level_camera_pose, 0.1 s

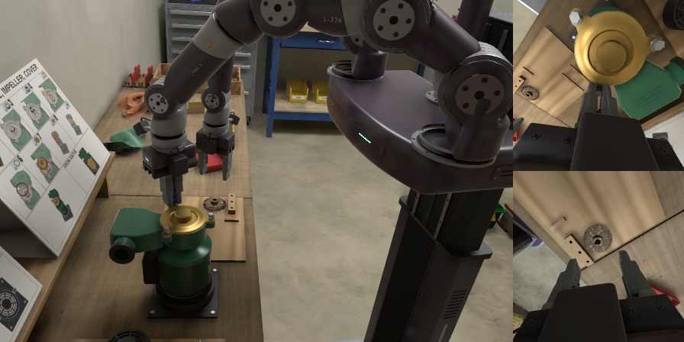R -79 619 1043, 0 100 0, -94 0 35, 60. L -145 513 750, 1 100 0, -78 1 -62, 9. Base. Camera 732, 3 50 86, 100 -6 0
R480655511500600500406500535060 L464628438501600500422501438009 B500500500

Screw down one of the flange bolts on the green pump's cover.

L464628438501600500419501441000
